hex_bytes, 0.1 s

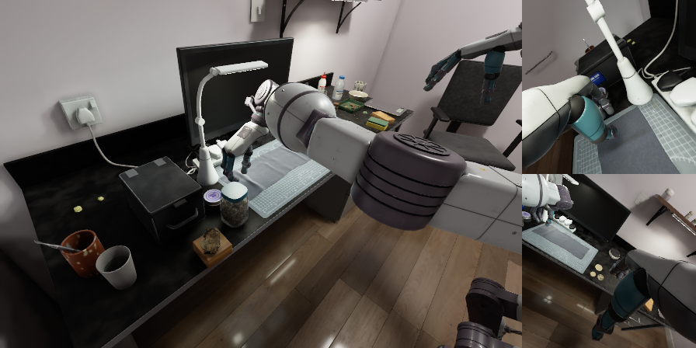R 580 194 683, 0 100 0, -71 0 71, 119, tips 21 -14 152, 30 130 154, 6 130 155. L -43 468 604, 0 100 0, 69 0 73, 27, tips 21 -34 154, 30 -81 154, 6 -82 154. Camera 530, 4 61 79, 100 -6 0

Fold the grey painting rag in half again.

7FE8008008008008010008008008008008008008008008008007FD833800800801C57800800800800800800800800800
